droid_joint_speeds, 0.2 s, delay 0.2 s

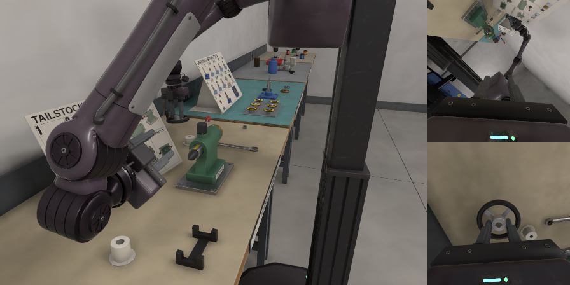R joints 78 33 -119 57 -56 14 39, 536 -300 81, -8 6 -99, -98 17 9, 31. L joints 82 76 -147 63 -20 113 -37, 288 447 269, -9 -100 0, 71 -6 71, 40. Torso joints 932. Base. Camera 61 931 494, 23 -90 -38, -97 -25 0

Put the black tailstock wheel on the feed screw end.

[-0.06, 0.06, 0.18, -0.04, -0.32, 0.36, 0.28, 1.00, 0.02, 0.01, -0.01, 0.01, 0.01, -0.01, 0.01, 0.64, 0.000, 0.000, 0.000, 0.00]
